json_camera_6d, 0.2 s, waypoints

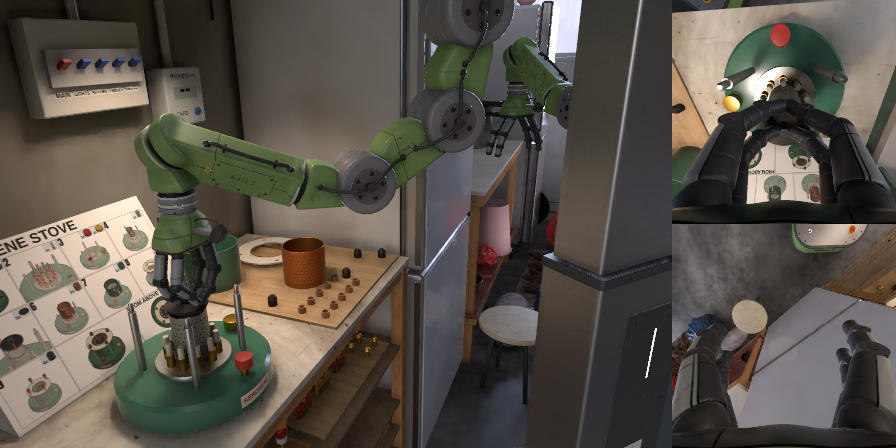R 509 -215 1388, 4 94 33, -91 17 -37, 126, tips 18 -74 147, 18 74 147, -18 74 147, -18 -74 147. L -238 120 806, 4 94 33, -52 30 -80, 0, tips 18 7 144, 18 -4 143, -18 -11 146, -18 12 146. Base. Camera 542, -4 -94 -33
{"right": {"position": [0.509, -0.215, 1.388], "rotation": [0.409, 0.281, -0.868, -0.911, 0.170, -0.374], "gripper": 0.126, "thumb": [0.018, -0.074, 0.147], "index": [0.018, 0.074, 0.147], "middle": [-0.018, 0.074, 0.147], "ring": [-0.018, -0.074, 0.147]}, "left": {"position": [-0.238, 0.120, 0.806], "rotation": [0.854, 0.136, -0.502, -0.518, 0.300, -0.801], "gripper": 0.000, "thumb": [0.018, 0.007, 0.144], "index": [0.018, -0.004, 0.143], "middle": [-0.018, -0.011, 0.146], "ring": [-0.018, 0.012, 0.146]}, "base": [0.000, 0.000, 0.000]}

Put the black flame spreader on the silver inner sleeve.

{"right": {"position": [0.509, -0.215, 1.388], "rotation": [0.409, 0.281, -0.868, -0.911, 0.170, -0.375], "gripper": 0.126, "thumb": [0.018, -0.074, 0.147], "index": [0.018, 0.074, 0.147], "middle": [-0.018, 0.074, 0.147], "ring": [-0.018, -0.074, 0.147]}, "left": {"position": [-0.238, 0.122, 0.807], "rotation": [0.854, 0.137, -0.502, -0.518, 0.299, -0.801], "gripper": 0.000, "thumb": [0.018, -0.006, 0.138], "index": [0.018, 0.015, 0.133], "middle": [-0.018, 0.017, 0.130], "ring": [-0.018, -0.015, 0.131]}, "base": [0.000, 0.000, 0.000]}
